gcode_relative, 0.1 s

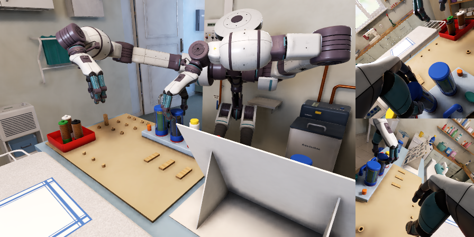R 791 -435 232, 0 0 -100, 47 88 1, 55, tips 21 21 153, 30 96 155, 6 95 155. L 685 -136 157, 1 1 -100, -90 44 0, 47, tips 22 -23 153, 31 -91 154, 6 -90 154. Base. Camera 1444 192 479, -85 -36 -38, -38 92 -2

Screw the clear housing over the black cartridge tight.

T1 G91 G1 X0.0 Y0.0 Z0.0 A0.0 B0.0 C0.0 S54.7
T2 G91 G1 X0.0 Y0.0 Z0.0 A0.2 B-0.3 C-6.2 S31.7
